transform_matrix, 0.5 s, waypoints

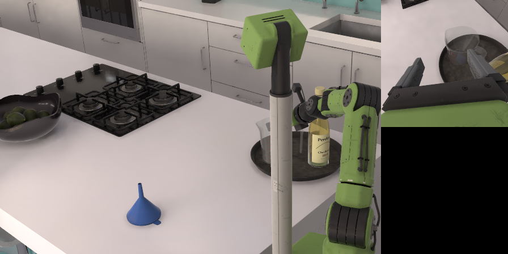R 382 477 225, 23 81 -55, 97 -25 4, 94. Camera -1098 -616 1150, 62 64 -45, 69 -72 -8
matrix: 0.104 0.967 0.232 0.382 0.537 -0.251 0.805 0.477 0.837 0.041 -0.546 0.225; gripper: 0.094

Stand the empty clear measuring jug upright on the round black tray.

done
